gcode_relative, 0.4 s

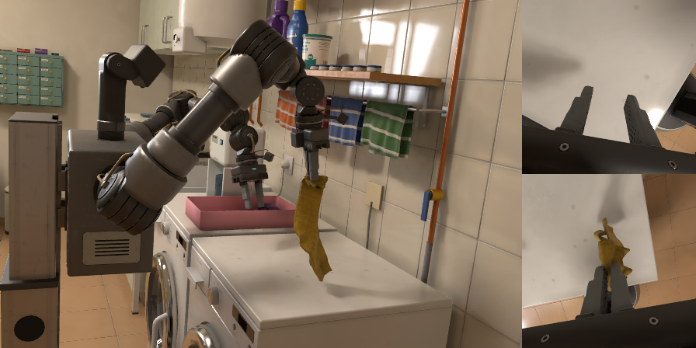R 523 -128 1154, 18 0 -98, 2 -100 0, 6. L 501 200 995, 13 -35 -93, -93 -36 0, 40. Base. Camera -50 -1242 1375, 36 92 -18, 93 -35 8

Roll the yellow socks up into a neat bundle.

T1 G91 G1 X0.3 Y-6.3 Z7.8 A0.3 B0.4 C0.1 S6.9
